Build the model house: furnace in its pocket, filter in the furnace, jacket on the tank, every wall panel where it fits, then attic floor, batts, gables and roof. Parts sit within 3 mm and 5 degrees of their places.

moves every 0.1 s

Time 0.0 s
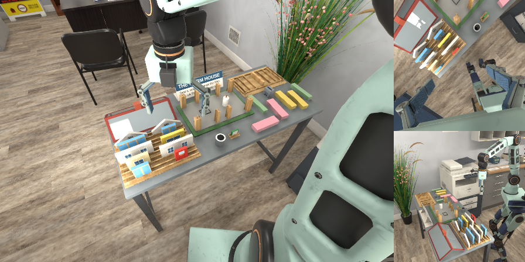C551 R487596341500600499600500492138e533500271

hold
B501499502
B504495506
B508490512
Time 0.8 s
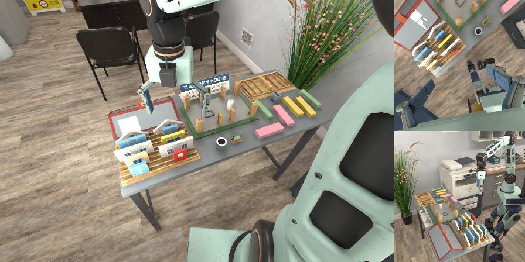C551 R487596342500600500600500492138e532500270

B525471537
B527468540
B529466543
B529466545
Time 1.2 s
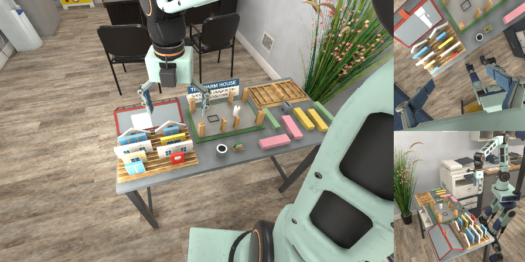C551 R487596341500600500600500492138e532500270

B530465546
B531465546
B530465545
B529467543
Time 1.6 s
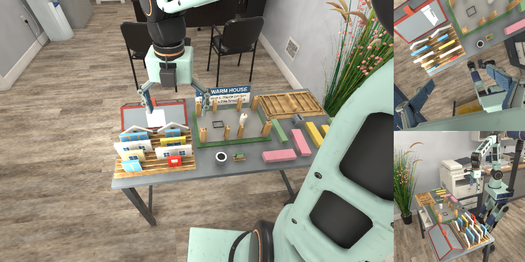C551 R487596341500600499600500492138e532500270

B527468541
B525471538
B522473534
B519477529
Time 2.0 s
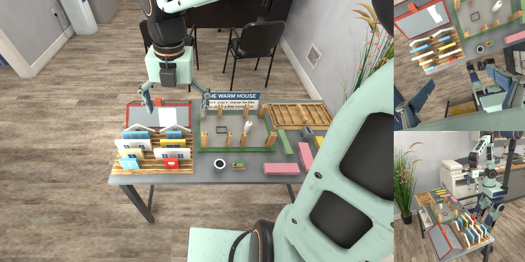C551 R487596341500600499600500492138e532500270

B516481525
B513485520
B509489513
B504494507
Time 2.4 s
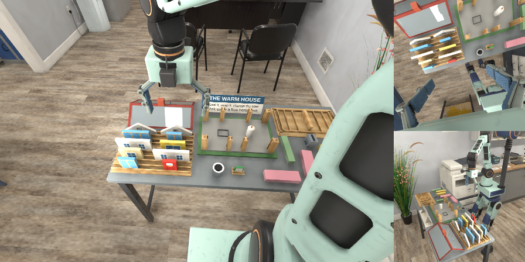C551 R487596341500600499600500492138e533500271

hold
hold
hold
hold
hold
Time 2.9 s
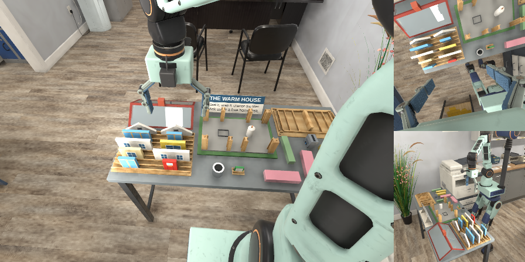C551 R487596341500600499600500492138e533500271

hold
R506502501
R514504503500500500493
R523507505
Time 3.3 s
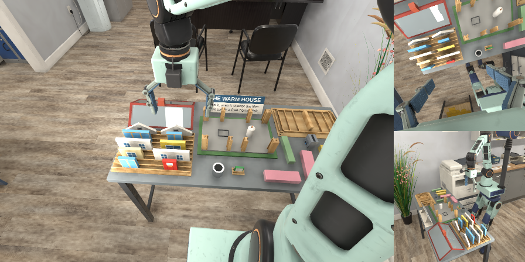C551 R491597342499600500600500492134e534500271

R531509506500500500486
R538513507
R543516508500500500494
R544517509
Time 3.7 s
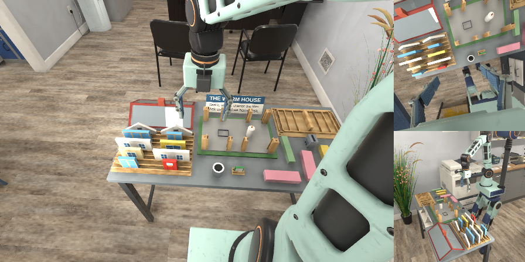C551 R506602345499600499600501492116e535499269

R544517510500500499494
R543517511
R544516512500500500495
R545516511
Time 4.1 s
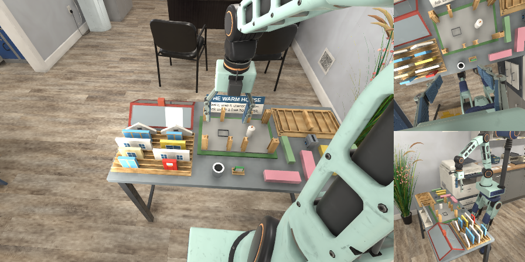C551 R528611350499600499600501492104e540500272

R545517510501500499494
R544516509
R544515509500500499494
R544514510
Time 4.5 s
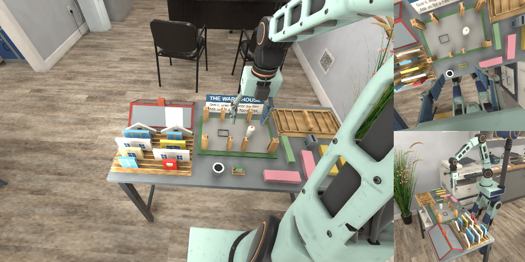C551 R545617354499600499600501493088e546502278

R545515511501500500495
R545515510e523509513
R545516510500500499494
R545515511
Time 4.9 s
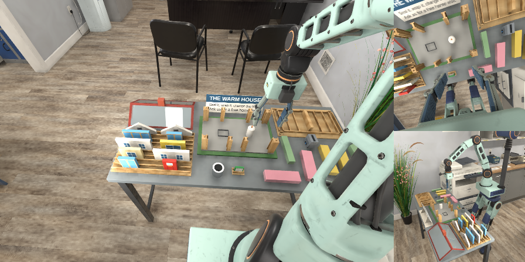C551 R567624359499600499600501493076e556506284

R544515511500500499494
R544514510
R545514509
R545514509501500500497
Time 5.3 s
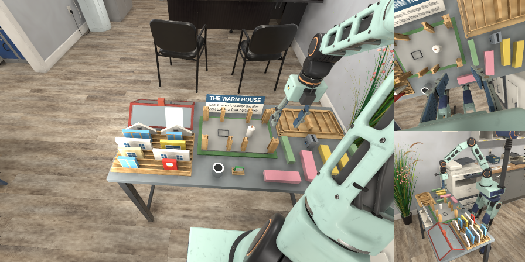C551 R587631363499600499600501493066e566512291

R546514509
R545514510
R544515510
R543516511
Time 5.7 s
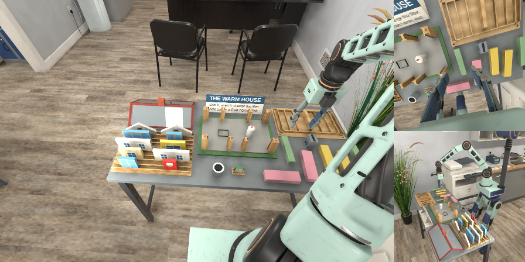C551 R606637368498600499600501493065e577521296

R543517511
R543517510e524526510
R543516509
R538514508
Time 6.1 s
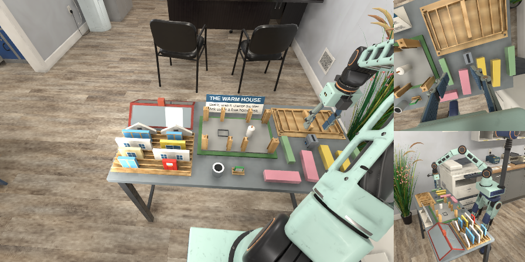C551 R625644372498600499600502493065e587533301

R531511507
R523508505
R517505503
R509503501
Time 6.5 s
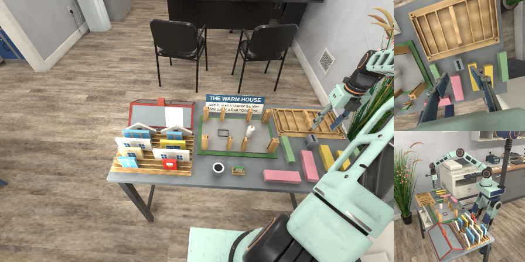C551 R635648374499600499600501493065e592541304

hold
hold
hold
R500503501500499499503
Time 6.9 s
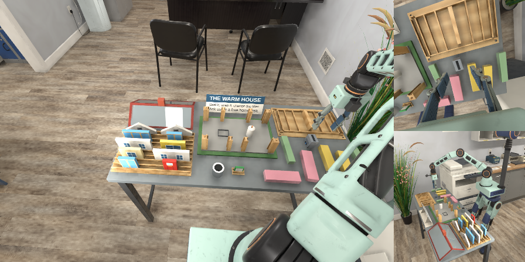C551 R635648374499600499600501493065e593541304

R499507501500499499494
R498513501500499500500
R498517501500498500485
R499522501500497500500
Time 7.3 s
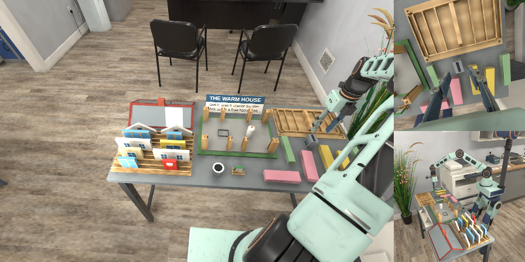C551 R634654374500600499600500496053e593543305

R498525502501498499496
R499526501501499499500
R499526501
R500523500
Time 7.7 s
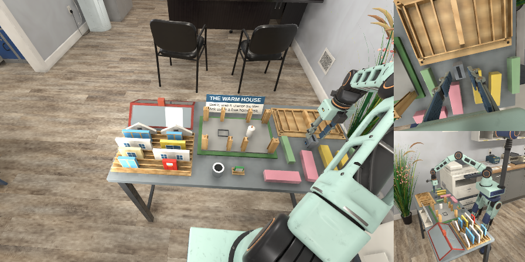C551 R634666375500600500600500498048e594549308

R499519500
R500513500500500500500
R500509500
R500505501
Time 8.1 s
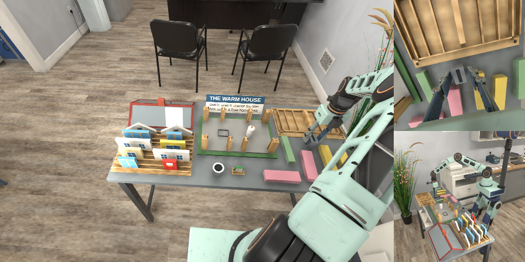C551 R634671374500600499600500498048e595552309

hold
hold
R500500500500500500476
hold
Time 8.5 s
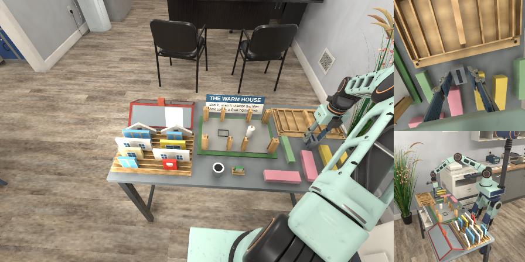C551 R633671375500600500600500498041e595553310

hold
hold
hold
hold
hold
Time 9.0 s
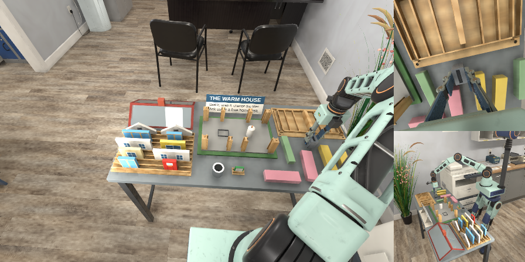C551 R634671375500600500600500498031e595553310

R500500500500500500504
hold
hold
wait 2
R499492499
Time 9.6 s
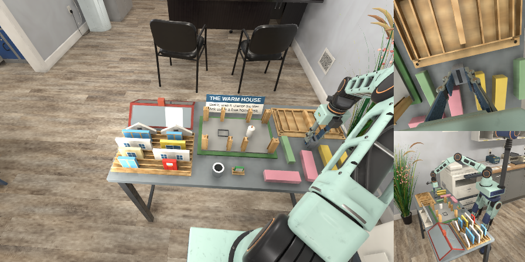C551 R634671375500600500600500498031e595553310

R499484499
R500474500
R500468499500499500500e499484490
R499460500500496500500
